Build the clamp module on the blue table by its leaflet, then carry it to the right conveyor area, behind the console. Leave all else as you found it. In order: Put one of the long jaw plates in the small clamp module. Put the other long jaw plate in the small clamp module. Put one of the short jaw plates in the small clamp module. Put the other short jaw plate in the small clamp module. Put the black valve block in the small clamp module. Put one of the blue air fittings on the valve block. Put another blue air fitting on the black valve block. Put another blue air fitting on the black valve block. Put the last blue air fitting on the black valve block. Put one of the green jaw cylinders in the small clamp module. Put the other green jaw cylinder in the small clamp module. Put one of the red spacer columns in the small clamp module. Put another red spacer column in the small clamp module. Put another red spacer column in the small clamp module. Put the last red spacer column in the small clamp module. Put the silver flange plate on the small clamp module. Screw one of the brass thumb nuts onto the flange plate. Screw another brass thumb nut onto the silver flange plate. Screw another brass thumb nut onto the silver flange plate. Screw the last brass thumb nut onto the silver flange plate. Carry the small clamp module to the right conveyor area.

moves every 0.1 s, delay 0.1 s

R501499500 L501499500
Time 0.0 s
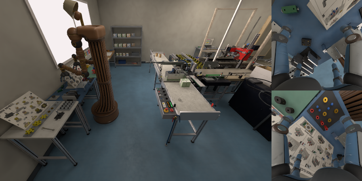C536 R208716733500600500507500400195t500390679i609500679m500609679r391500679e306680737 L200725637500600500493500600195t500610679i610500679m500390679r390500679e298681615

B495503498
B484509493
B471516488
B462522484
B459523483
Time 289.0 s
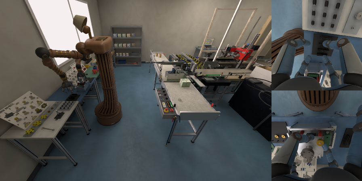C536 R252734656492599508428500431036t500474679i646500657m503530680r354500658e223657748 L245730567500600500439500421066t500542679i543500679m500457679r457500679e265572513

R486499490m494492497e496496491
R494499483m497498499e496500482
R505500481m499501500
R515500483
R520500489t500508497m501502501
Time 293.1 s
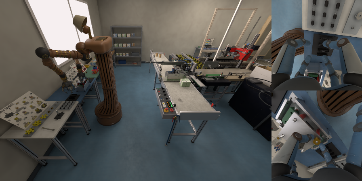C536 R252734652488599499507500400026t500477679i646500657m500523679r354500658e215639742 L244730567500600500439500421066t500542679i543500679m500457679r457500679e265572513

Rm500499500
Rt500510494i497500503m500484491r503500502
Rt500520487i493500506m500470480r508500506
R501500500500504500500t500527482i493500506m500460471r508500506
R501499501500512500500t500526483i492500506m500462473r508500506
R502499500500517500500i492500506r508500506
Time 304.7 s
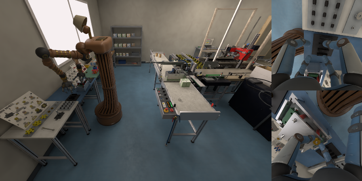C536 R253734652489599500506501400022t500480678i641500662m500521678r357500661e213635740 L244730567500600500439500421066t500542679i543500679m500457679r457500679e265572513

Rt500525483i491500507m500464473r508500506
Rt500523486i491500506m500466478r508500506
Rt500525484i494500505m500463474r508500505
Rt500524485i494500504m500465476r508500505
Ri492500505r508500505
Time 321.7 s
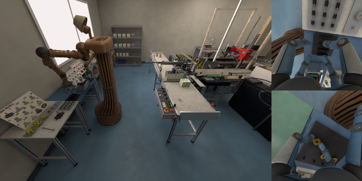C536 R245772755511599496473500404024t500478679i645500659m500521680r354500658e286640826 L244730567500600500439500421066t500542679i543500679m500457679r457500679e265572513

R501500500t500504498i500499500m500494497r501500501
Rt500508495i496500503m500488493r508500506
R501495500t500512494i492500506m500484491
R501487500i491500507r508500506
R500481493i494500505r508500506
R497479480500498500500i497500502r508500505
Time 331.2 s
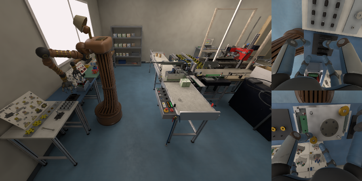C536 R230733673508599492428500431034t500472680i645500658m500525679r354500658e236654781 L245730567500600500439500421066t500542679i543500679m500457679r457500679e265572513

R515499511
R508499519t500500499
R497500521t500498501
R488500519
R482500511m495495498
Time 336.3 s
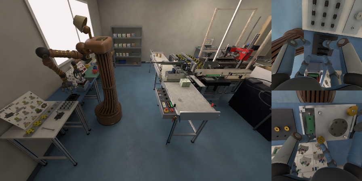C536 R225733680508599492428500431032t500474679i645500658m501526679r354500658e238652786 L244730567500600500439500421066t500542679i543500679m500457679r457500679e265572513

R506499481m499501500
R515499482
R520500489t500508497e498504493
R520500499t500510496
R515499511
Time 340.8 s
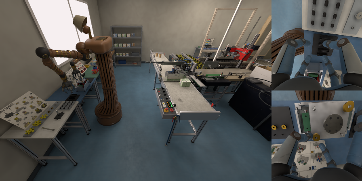C536 R226733675508599493428501431040t500466682i645500658m500526679r354500658e236653782 L244730567500600500439500421066t500542679i543500679m500457679r457500679e265572513

R521499498t500510496
R515500511
R508500519t500501500
R497499521t500498501
R488500519
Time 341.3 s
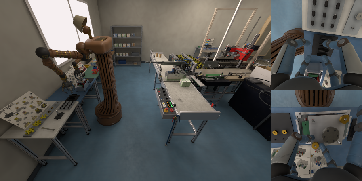C536 R233733677508599492428500431034t500476678i645500658m503529680r354500658e239652787 L245730567500600500439500421066t500542679i543500679m500457679r457500679e265572513

R482501511m495494497
R481500502m494490496
R486499491m496493497e489497487
R494499483m498499500e487500482
R505500481m499501501e490504483
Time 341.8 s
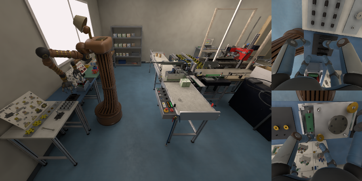C536 R225733678508599492428500431031t500474679i645500658m500525678r354500658e236651784 L244730567500600500439500421066t500542679i543500679m500457679r457500679e265572513

R515499482m501501501
R521499489t500508497
R521500499t500510496
R515500511
R508500519t500501500
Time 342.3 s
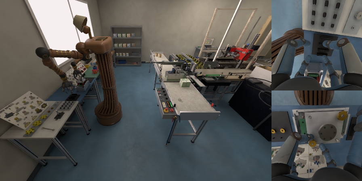C536 R233734673508599492428500431031t500475678i645500658m500526679r354500658e237653783 L245730567500600500439500421066t500542679i543500679m500457679r457500679e265572513

R497499521t500499501
R488499519t500498501
R482500511m495494498e499492505
R481501502m491490496e493494496
R486500491m495492496e489498487
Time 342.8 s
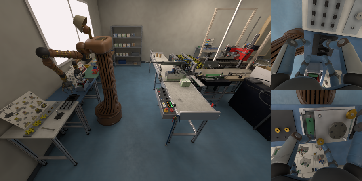C536 R228733681508599492428500431034t500474679i645500658m502528680r354500658e239650788 L245730567500600500439500421066t500542679i543500679m500457679r457500679e265572513

R494499482m498499499
R505499481m501501501
R515499483
R520499489t500508497
R521500498t500510496
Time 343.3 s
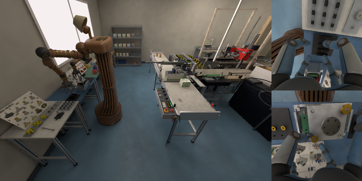C536 R229733673508599492428501431037t500469681i645500658m500526679r354500658e235652781 L244730567500600500439500421066t500542679i543500679m500457679r457500679e265572513

R515500511
R508500520t500501500
R497499522t500498501
R488500519e505491513
R482500511m495494497e498491503
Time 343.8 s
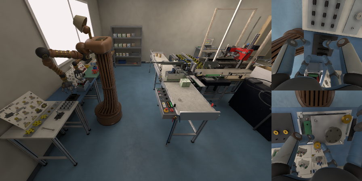C536 R232733679508599491428499431038t500475679i645500658m508533682r354500658e240651788 L245730567500600500439500421066t500542679i543500679m500457679r457500679e265572513

R481500502m494489496e494495495
R486500490m496492497e490500487
R495500482m498499500e488503482
R505499481
R514498483
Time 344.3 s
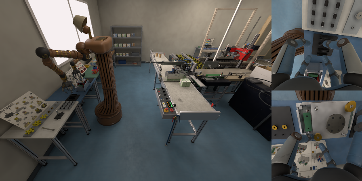C536 R225734677508599493428501431035t500470680i645500658m500524678r354500658e235650783 L244730567500600500439500421066t500542679i543500679m500457679r457500679e265572513

R520500489t500508497
R521500498t500510496
R515500511t500506498
R508500519t500501500
R497499521t500498501
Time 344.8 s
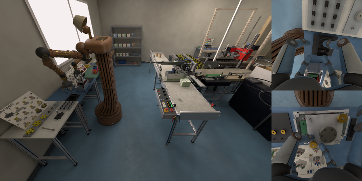C536 R233734675508599492428500431029t500477678i645500658m500525679r354500658e238652785 L245730566500600500439500421066t500542679i543500679m500457679r457500679e265572513

R489499519e505491513
R482500512m495494498e499491505
R481501502m494490496e494495496
R486500490m496493497
R494499482m499499499
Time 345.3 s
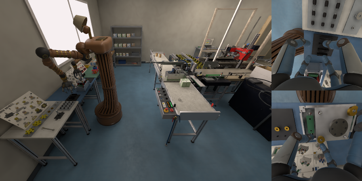C536 R226734680508599492428500431031t500474679i645500658m501525679r354500658e237649786 L244730567500600500439500421066t500542679i543500679m500457679r457500679e265572513

R505499481
R515499483m501501501
R520499489t500508497
R520500497t500510496
R513500502
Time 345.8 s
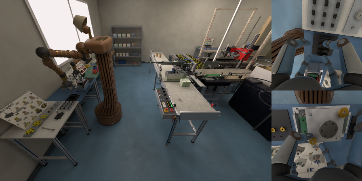C536 R231733673508599492428500431033t500473679i645500658m500526679r354500658e235653781 L245730567500600500439500421066t500542679i543500679m500457679r457500679e265572513

Rt500501500
Rt500498501
hold
hold
hold
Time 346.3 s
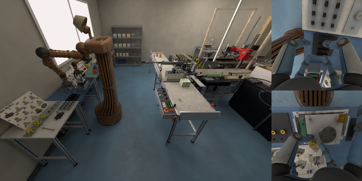C536 R233733673508599492428500431032t500474679i645500658m500526679r354500658e236653782 L244730567500600500439500421066t500542679i543500679m500457679r457500679e265572513

R503499510
R504499520e509494517
R497499522e509492518
R488500519m498498499e505491513
R482501511m495493497
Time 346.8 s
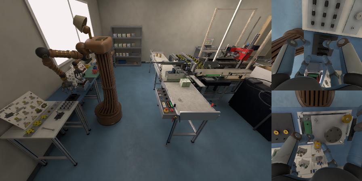C536 R232733679508599491428499431040t500474679i645500658m508533682r354500658e239650789 L245730567500600500439500421066t500542679i543500679m500457679r457500679e265572513

R481501502m494489496
R486500491m496493497
R494499482m498499500
R505499481
R515499483
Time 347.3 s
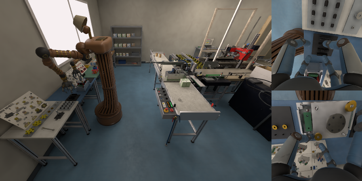C536 R224733677508599493428501431035t500470680i645500658m499525678r354500658e235650783 L244730567500600500439500421066t500542679i543500679m500457679r457500679e265572513

R520500489t500507497
R520500499t500510496e503503502
R515500511e507498512
R508499519t500501500
R497499521t500498501
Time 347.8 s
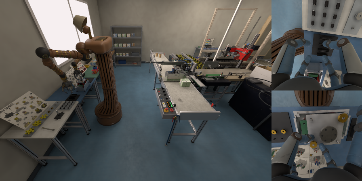C536 R233733676508599492428500431029t500476678i645500658m500525679r354500658e238651785 L245730567500600500439500421066t500542679i543500679m500457679r457500679e265572513

R488500519
R482500512m495494498
R481500503m494490496
R486500490m496493497
R495500482m498499499
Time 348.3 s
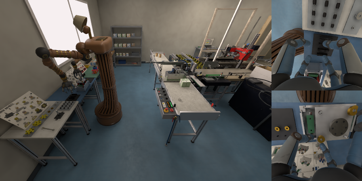C536 R225733680508599492428500431031t500474679i645500658m501525679r354500658e237649786 L244730567500600500439500421066t500542679i543500679m500457679r457500679e265572513

R505500481m500501500e489503483
R514499483m501502501e492503487
R521499488t500507498e498505493
R522499497t500510497
R516499511t500507497
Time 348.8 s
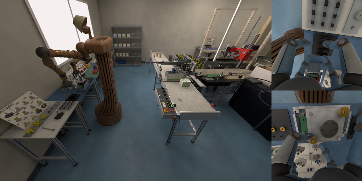C536 R231733673508599492428500431033t500473680i645500658m500526679r354500658e235651782 L244729567500600500439500421066t500542679i543500679m500457679r457500679e265572513

R508499519t500501499
R497500521t500499500
R488500519t500498501
R481500512m495494498
R480501504501498500500m491491497
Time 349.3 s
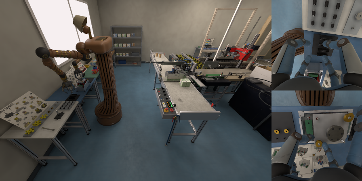C536 R230733680508599491428500431039t500475679i645500658m508534681r354500658e239649789 L245730567500600500439500421066t500542679i543500679m500457679r457500679e265572513

R495501492500486500500m494493497e485490487
R509500486500472500500m497499499
R509500490500460501500m499501500
R505500496500455501500m501501501
R501499500500460500500
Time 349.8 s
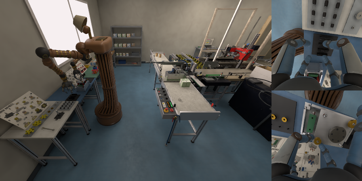C536 R229734677510599496469500405031t500475679i645500658m500525678r354500658e229641780 L244730567500600500439500421066t500542679i543500679m500457679r457500679e265572513

R501499501500470500500e487483488
R501500501500484500500
hold
hold
Rt500503500m500497500
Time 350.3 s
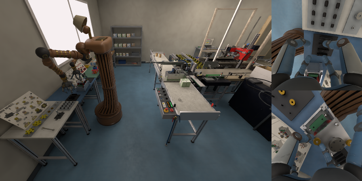C536 R229734677511599501507500400031t500475679i645500658m500525679r354500658e226637776 L244730567500600500439500421066t500542679i543500679m500457679r457500679e265572513

R502499501t500505500m500495500
Rt500505500m500495500
Rt500505500m500494500
R502500501500501500500t500505497i500500501m500492495
R502500501500507500500t500515491i496500504m500477486r506500505
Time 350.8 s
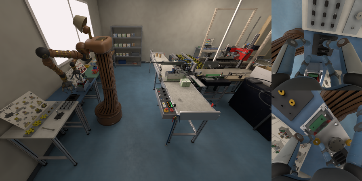C536 R229734677511599501506500400024t500479680i646500657m500522680r354500658e226637777 L244730567500600500439500421066t500542679i543500679m500457679r457500679e265572513

R501500501500514500500t500524484i492500506m500465475r508500506
R501500501500518500500t500526483i492500506m500463473r508500506
R502499501499518500500i492500506m498463473r508500506
R502499501499518500500i492500506r508500506
R502499501500518500500i492500505m494463474r508500505e506507505
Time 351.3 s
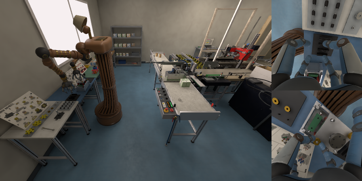C536 R229734677511599497477500403020t500481678i636500665m504520678r365500666e230642780 L244730567500600500439500421066t500542679i543500679m500457679r457500679e265572513

R503498501500518500500i492500505r508500505
R503498500500518500500i492500505r508500505
R502499500500518500500i492500505r508500505
R502499500499518500500i491500505m493463474r509500504
R503498500499519500500t501525484i492500504m492463474r507500504
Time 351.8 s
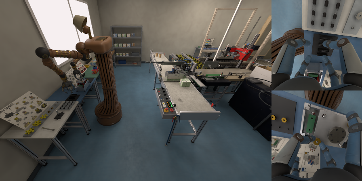C536 R229734677510599494446500416020t500481678i623500673m505520678r377500674e234647783 L244730567500600500439500421066t500542679i543500679m500457679r457500679e265572513

R503498500500519500500t501525484i494500503m491463474r506500503
R502499500500518500500e506508503
R502498500500518500500t501525484i498500501m490463473
R502498499499519500500
R502498499499519501500t501525484m487463473
